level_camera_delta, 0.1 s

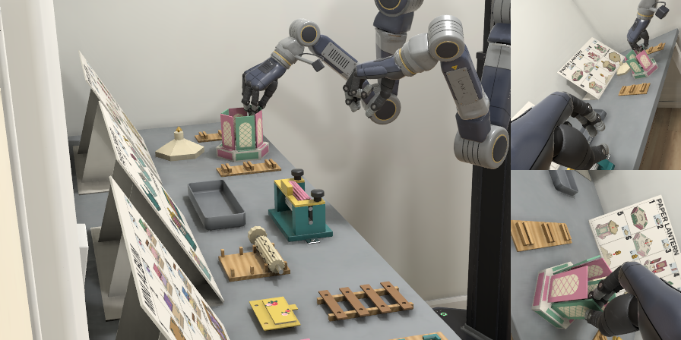R -20 520 2142, -28 93 25, -75 -5 -66, 0, tips 15 38 125, 24 52 126, 7 52 126, -10 42 58, -21 41 53. L 209 420 1721, -29 94 18, 81 34 -48, 16, tips 15 -31 125, 23 -63 126, 7 -62 125, -10 -40 66, -21 -39 59. Base. Camera 630, -1 30 95, 100 4 0

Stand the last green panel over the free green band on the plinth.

R500505500t501508498i499495498m500496498r500500500l501499501 L500500500500500500501t500500500i500500500m500500500r500500500l500500500 B500500500
